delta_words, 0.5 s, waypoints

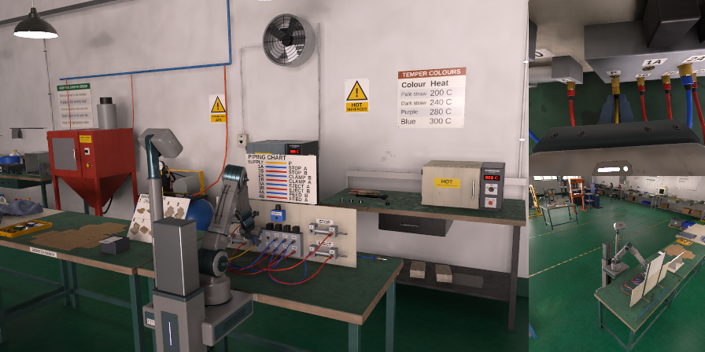R -70 723 2263, 24 87 43, 87 0 -49, 9. Base. Camera 1625, 0 16 99, 100 3 0

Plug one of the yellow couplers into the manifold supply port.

R right 9 up 1 away 12 tipaway 1 close 1 B500500500
